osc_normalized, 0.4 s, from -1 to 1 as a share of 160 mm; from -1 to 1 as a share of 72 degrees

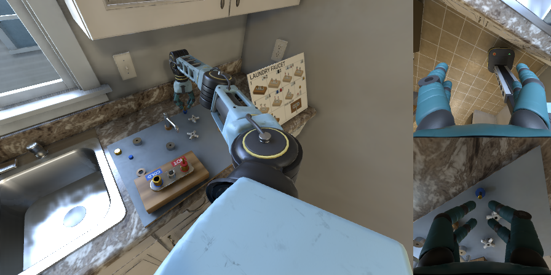R 494 -624 87, 0 0 -100, -81 -59 0, 20, tips 18 -18 131, 19 18 131, -19 18 131, -19 -18 131. L 350 320 330, 0 0 -100, 0 -100 0, 112, tips 19 66 131, 19 -66 131, -19 -66 131, -19 66 131. Base. Head -63 47. Camera 89 -72 567, 31 -61 -73, -89 -45 0

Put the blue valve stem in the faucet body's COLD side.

[0.007, -0.004, -0.033, -0.004, -0.003, 0.020, 0.65, 0.000, 0.000, 0.000, 0.000, 0.000, 0.000, 0.000, 0.000, 0.000, 0.000, 0.000, 0.000, 0.002, 0.001, -0.001, 0.000, 0.000, 0.000, -1.00, 0.000, 0.000, 0.000, 0.000, 0.000, 0.000, 0.000, 0.000, 0.000, 0.000, 0.000, 0.000, 0.000, 0.000, 0.000, 0.000, 0.000]
